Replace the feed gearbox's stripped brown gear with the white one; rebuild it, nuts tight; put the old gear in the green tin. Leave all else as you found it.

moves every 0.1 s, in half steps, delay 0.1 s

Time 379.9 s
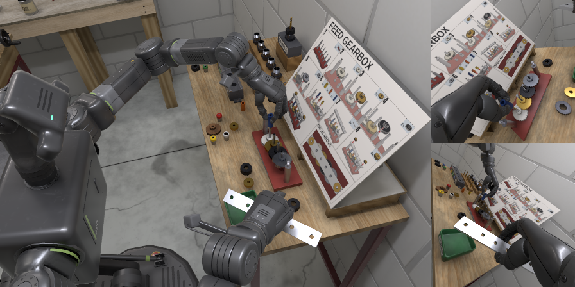C548 R520661339518593532551463578027t515525624i524566626m506567625r490543556l478542551e467640234 L529662417502600494407504537007t516466624i524446625m506443625r490457556l478458551e442639472

hold
hold
L498496502
hold
L496496502
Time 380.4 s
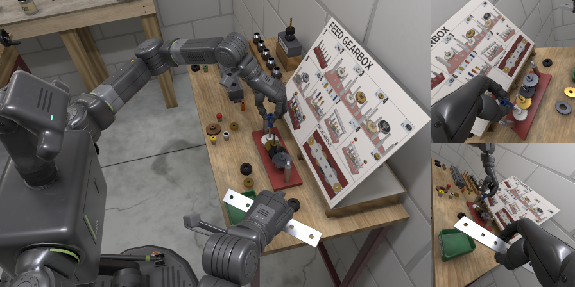C548 R519661339518593532551463578027t515525624i524566626m506567625r490543556l478542551e467640234 L529662417502600494407504537007t516466624i524446625m506443625r490457556l478458551e442639472

hold
hold
L498498498
L498500498
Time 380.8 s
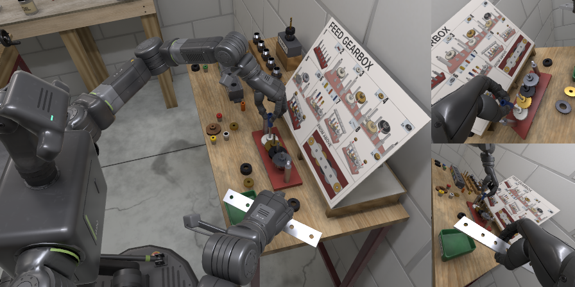C548 R519661339518593532551463578027t515525624i524566626m506567625r490543556l478542551e467640234 L529662418502600494407504537007t516466624i524446625m506443625r490457556l478458551e441639472

L498502498
L498502500
L498502500
L498502500
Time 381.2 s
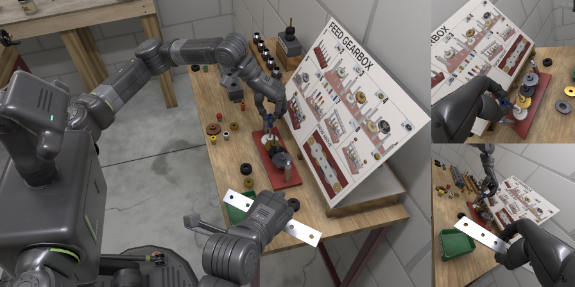C548 R519661339518593532551463578027t515525624i524566626m506567625r490543556l478542551e467640234 L529663417502600494407504537007t516466624i524446625m506443625r490457556l478458551e441639472

L500502498
L500504500
L498508500
L498510500t501489496i499505498m499504498
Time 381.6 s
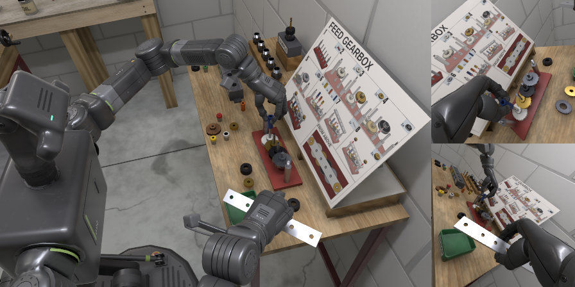C548 R519661339518593532551463578027t515525624i524566626m506567625r490543556l478542551e467640234 L529664417502600494407504537007t516466624i524446625m506443625r490457556l478458551e442639472

L498508500
L498508500
L498508498
L498508500
